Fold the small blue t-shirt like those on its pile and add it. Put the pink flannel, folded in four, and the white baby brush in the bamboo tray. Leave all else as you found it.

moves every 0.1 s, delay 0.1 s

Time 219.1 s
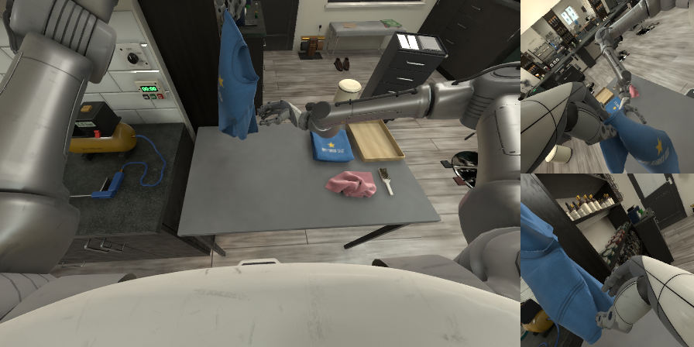C558 R506612384405531494494500600037t514524634i525577635m507577635r488577631e618551324 L484542395500600500402500521000t517456635i524444636m508445636r489448632e428532334

R477507498 Lt503474489
R475506497 Lt503474489
R478504497 Lt503474489
R484503498 Lt503474489
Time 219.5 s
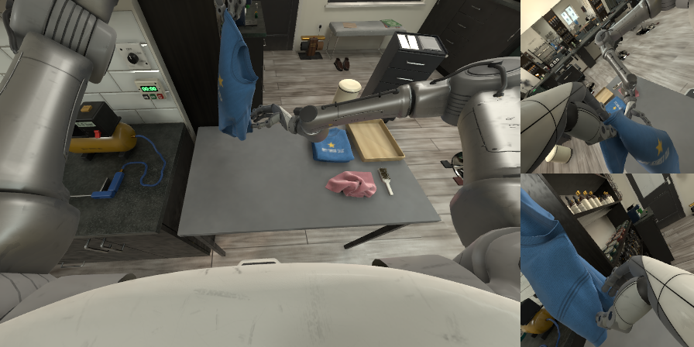C558 R497615384405531495495500600037t514524634i525577635m507577635r488577631e611552329 L484542395500600500402500521000t517456635i524444636m508445636r489448632e428531333

R491501498 Lt503474489
R496500498 Lt503474489
Lt503474489
Lt503474489
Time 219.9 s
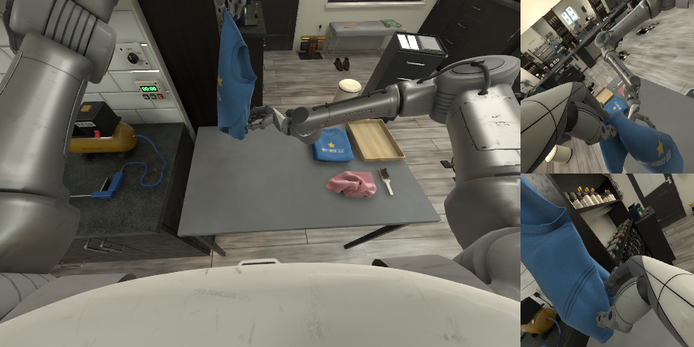C558 R492616384405531495495500600037t514524634i525577635m507577635r488577631e607553331 L484542395500600500402500521000t517456635i524444636m508445636r489448632e428532333

Lt503474489
Lt503474489
Lt503474489
Lt503474489
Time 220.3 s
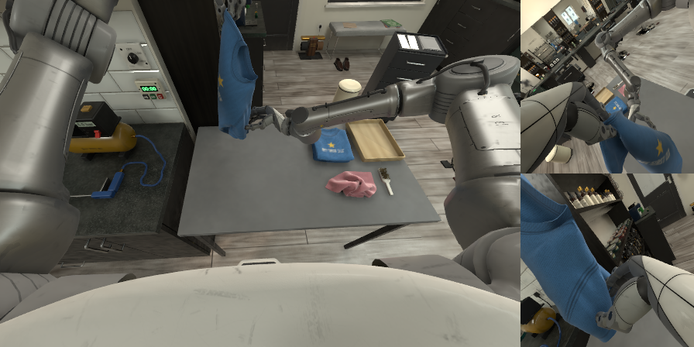C558 R492616383405531495495500600037t514524634i525577635m507577635r488577631e607553331 L484542395500600500402500521000t517456635i524444636m508445636r489448632e428532334

Lt503474489
Lt503474489
Lt503474489
Lt503474489
Lt503474489
Lt503474489
Lt503474489
Rt501503500i500498500m500498500r500497500 Lt503474489
R499499497t501505500i500496500m500496500r500495500 Lt503474489
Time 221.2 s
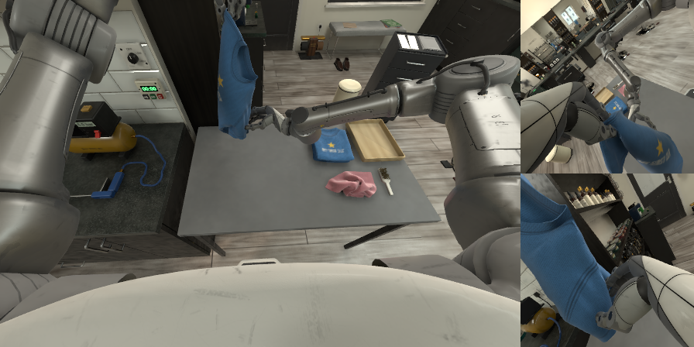C558 R492616383405531495495500600037t514524634i525577635m507577635r488577631e607553331 L484542395500600500402500521000t517456635i524444636m508445636r489448632e428532334

R498499496r500495500 Lt503474489
R498499495t501504500i500496500m500496500r500495500 Lt503474489
R498499495t501503500i500496500m500496500r500495500 Lt503475489
R498499496t501503500m500496500r500495500 Lt503475489
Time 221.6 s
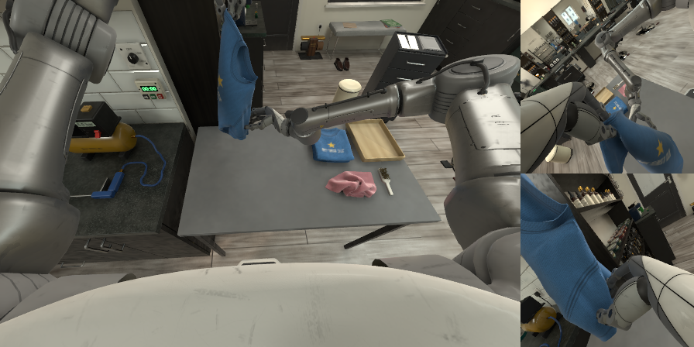C558 R492616382405531495495500600026t515530634i525572635m507572635r488571631e607553331 L484542395500600500402500521000t517456635i524444636m508445636r489448632e428532333

R498499496t501503500i500496500m500496500r500495500 Lt503475489
R498499496t501503500i500496500m500496500r500495500 Lt503474489
R498498496t501503500i500496500m500496500r500495500 Lt503474490
R498498495t501504500i500496500m500496500r500495500 Lt503474490
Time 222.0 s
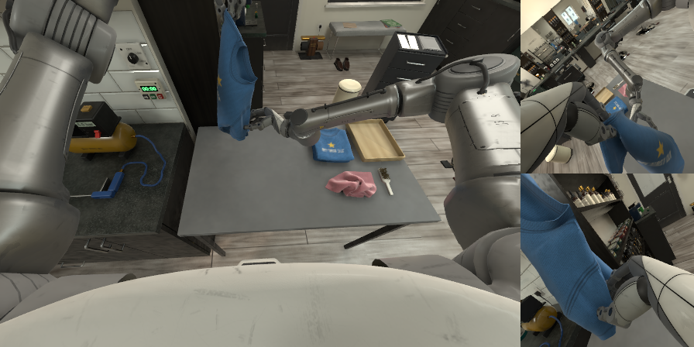C558 R491616381405531495495500600018t516534634i525567635m507567635r489564631e606552331 L484542395500600500402500521000t517457635i524444636m508445636r489448632e428532334

R498499496i500496500m500496500r500495500 Lt503474489
Rt501504500i500496500m500496500r500495500 Lt503475489
Ri500496500m500496500r500495500 Lt503475489
Rt501504500i500496500m500495500r500495500 Lt503475489
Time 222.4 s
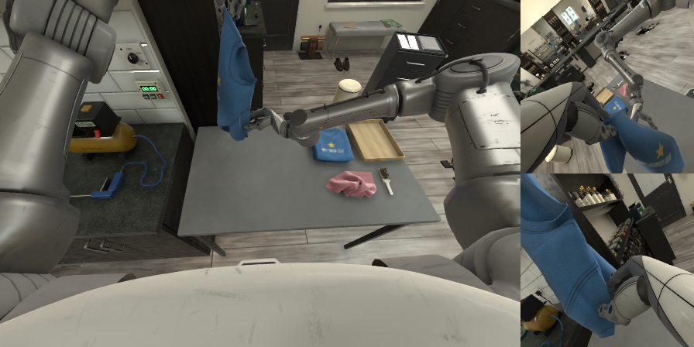C558 R491616380405531495495500600008t516538634i525562635m507562635r489558631e606552331 L484542395500600500402500521000t517456635i524444636m508445636r489448632e428532334

Ri500495500m500495500r500495500 Lt503474489
Rt501504500i500495500m500495500r500496500 Lt503474489
Rt501504500i500495500m500495500 Lt503474489
Ri500494499m500495500 Lt503474489
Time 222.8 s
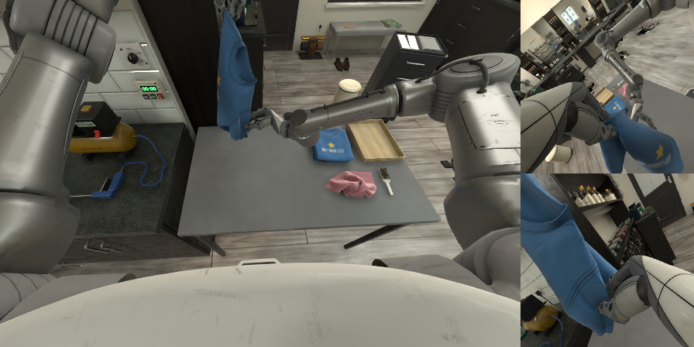C558 R491616380405531495495500600000t517540634i525557636m507557636r489552632e606552331 L484542395500600500402500521000t517456635i524444636m508445636r489448632e428532334

Rt501506500i500494499m500494500 Lt503474489
Rt501507498i499496498m499497498 Lt503474489
Rt502518494i497491497m499494496 Lt503474489
Rt503527490i496486495m499490495 Lt503474489
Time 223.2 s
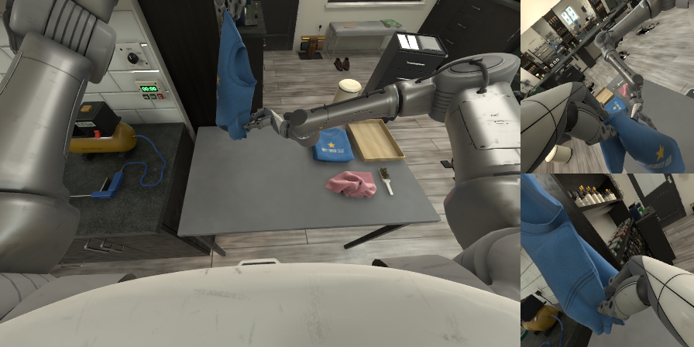C558 R491616380405531495495500600000t517539636i525554635m507556637r489552632e606552331 L484542395500600500402500521000t517456635i524444636m508445636r489448632e428532334

R501498498t504529489i497486494 Lt503474489
R504498499500500499500t504529489 L499499498500498500500t503474489
R508497500t503527489m499490495 L498500498500495500500t503474489
R511496500500500498500t503526489i492488495 L497500497500492499500t503474489e490502499
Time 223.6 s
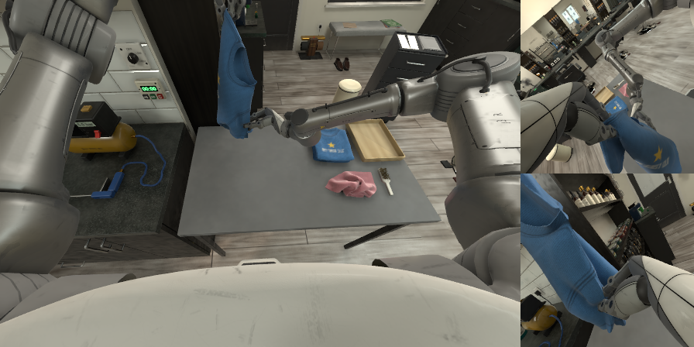C558 R492616380405532495495500600000t517542635i529552635m507555637r489552632e607552331 L484542395500600500402500519000t517456635i524444636m508445636r489448632e428532333

R514495500500500497500t503526489 L497499497501491499500t503474489
R516494501500500497500t503526489 L496499497501490500500t503474489
R517494500500500497500t503526489i496484493 L496500498500489500500t503474489
R518494501501500496500t503526489 L497500498500489500500t503474489
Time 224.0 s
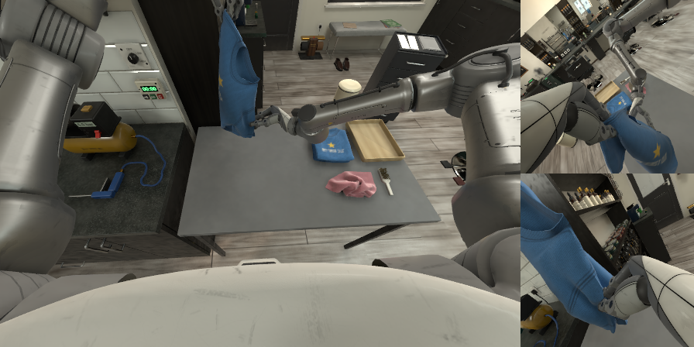C558 R499615381406535495495500600000t517543635i524555636m507554637r489552632e610548329 L483543394500600500400500505000t517456635i524444636m508445636r489448632e422534333

R517494501501500496500t503526489 L497499498500490499500t503474489
R515494501500500497500t503526489 L497499498500491499500t503474489
R511495500500500498500t503526489 L496500498500493500500t503474490
R509496500t503526489e502492498 L497500498500494500500t503474490
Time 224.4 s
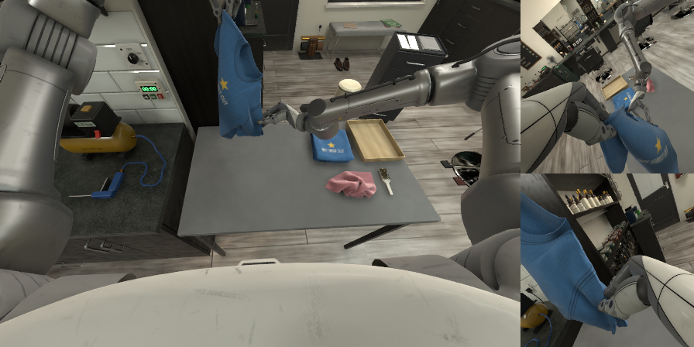C558 R505613382408539496495500600000t517542635i520557636m507554637r489552632e614542327 L481543395500600500400500491000t517456635i524444636m508445636r489448632e417536331

R505498499500500499500t503526489e499494500 L499499498t503474489
Rt503526489 Lt503475489
R500499499t503526489 Lt503475489
Rt503526489 Lt503475489
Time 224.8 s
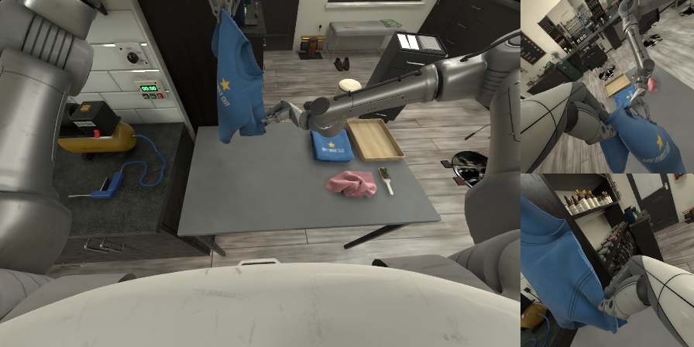C558 R507612382409540496496500600000t517542635i520557636m507554636r489552632e615539326 L481542395500600500401500487000t517456635i524444636m508445636r489448632e415536331

Rt503526489 Lt503475489
Rt503526489 Lt503474489
Rt503526489 Lt503474490
Rt503526489 Lt503474490
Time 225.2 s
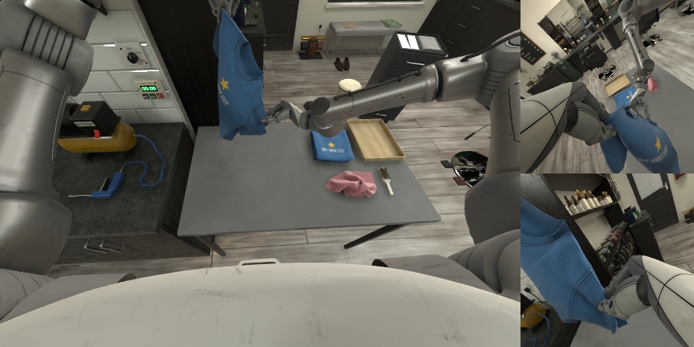C558 R508612382409540496495500600000t517542635i520557636m507554636r489552632e615539326 L481542394500600500401500487000t517456635i524444636m508445636r489448632e415536331

Rt503526489 Lt503474489
Rt503526489 Lt503475489
Rt503526489 Lt503475489
Rt503526489 Lt503475489
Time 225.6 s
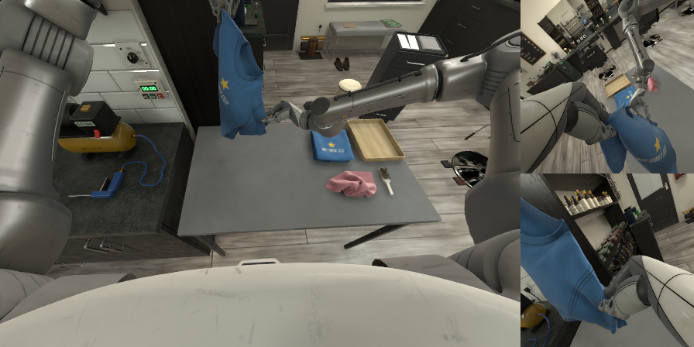C558 R508612382409540496496500600000t517542635i520557636m507554636r489552632e615539326 L481542394500600500401500487000t517456635i524444636m508445636r489448632e415536331

Rt503526489 Lt503474489
Rt503526489 Lt503474490
Rt503526489 Lt503474490
Rt503526489 Lt503474489
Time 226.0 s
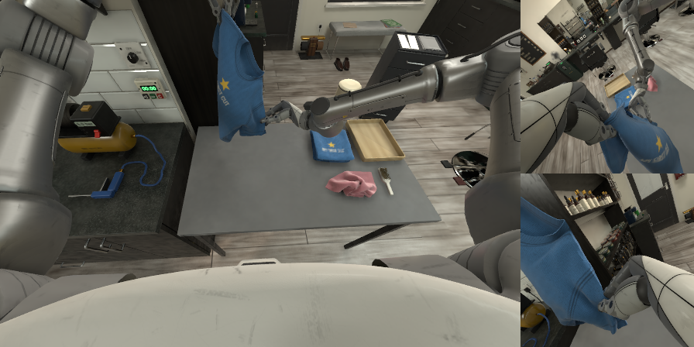C558 R508612382409540496495500600000t517542635i520557636m507554636r489552632e615539326 L481542394500600500401500487000t517456635i524444636m508445636r489448632e415536331

Rt503526489 Lt503475489
Rt503526489 Lt503475489
Rt503526489 Lt503475489
Rt503526489 Lt503475489
